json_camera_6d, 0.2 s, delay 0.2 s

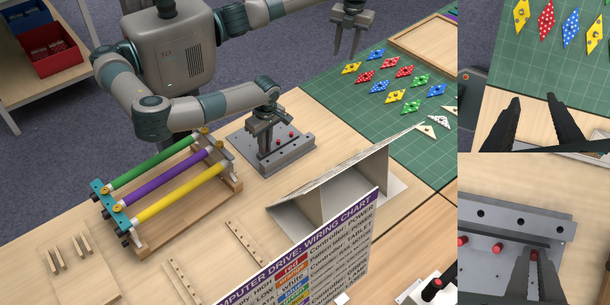R 121 -11 1324, 6 65 76, -78 50 -37, 12. L 404 -346 1371, 5 65 76, 86 36 -37, 45. Base. Camera 1902, -6 -65 -76
{"right": {"position": [0.121, -0.011, 1.324], "rotation": [0.618, 0.575, -0.537, -0.784, 0.502, -0.366], "gripper": 0.012}, "left": {"position": [0.404, -0.346, 1.371], "rotation": [0.509, -0.675, 0.534, 0.859, 0.359, -0.365], "gripper": 0.045}, "base": [0.000, 0.000, 0.000]}

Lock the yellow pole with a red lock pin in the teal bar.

{"right": {"position": [0.121, -0.020, 1.315], "rotation": [0.618, 0.574, -0.538, -0.784, 0.502, -0.365], "gripper": 0.000}, "left": {"position": [0.404, -0.346, 1.371], "rotation": [0.509, -0.675, 0.534, 0.859, 0.359, -0.366], "gripper": 0.045}, "base": [0.000, 0.000, 0.000]}
